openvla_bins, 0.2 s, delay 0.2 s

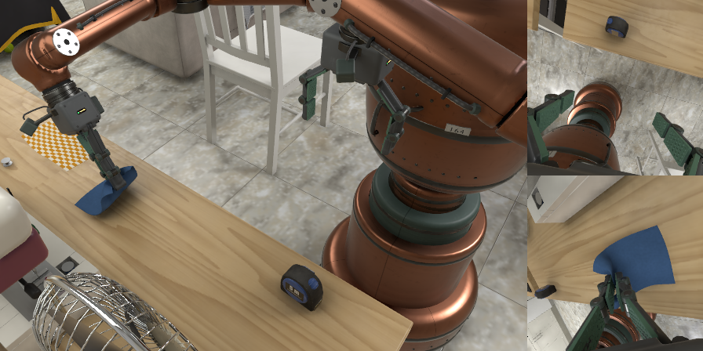R -304 8 918, 41 84 35, -63 -2 77, 5. L 138 -71 754, 1 71 71, -80 -42 44, 138. Camera 1466, -1 -71 -71

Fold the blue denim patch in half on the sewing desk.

123 128 134 121 134 122 0 128 128 128 128 128 128 255
